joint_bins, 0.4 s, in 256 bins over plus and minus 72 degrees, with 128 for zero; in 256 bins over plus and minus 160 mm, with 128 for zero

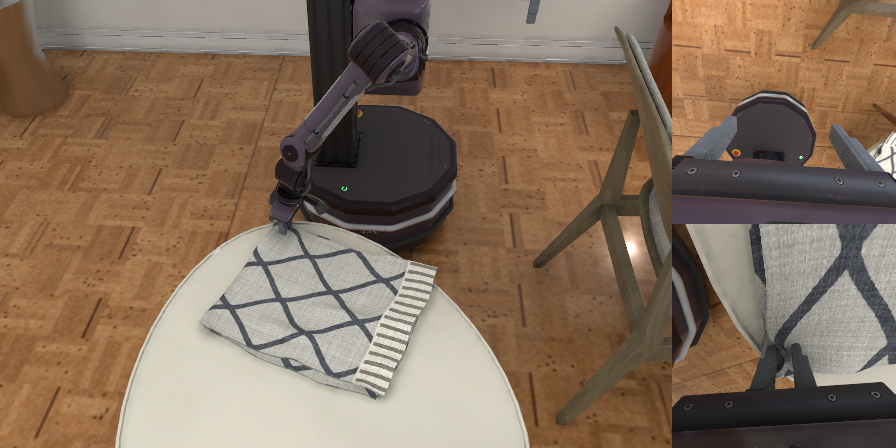R joints 8 127 -140 120 19 13 -100, -197 -457 371, -20 11 -97, -32 -95 -5, 17. L joints 169 -2 -124 90 -49 79 -173, 372 -48 765, 0 0 -100, 0 -100 0, 110. Torso joints 215. Camera 86 -1522 1489, -10 69 -71, 99 11 -3

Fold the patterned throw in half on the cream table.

128 128 128 127 128 129 128 17 128 128 128 128 128 128 128 255 128
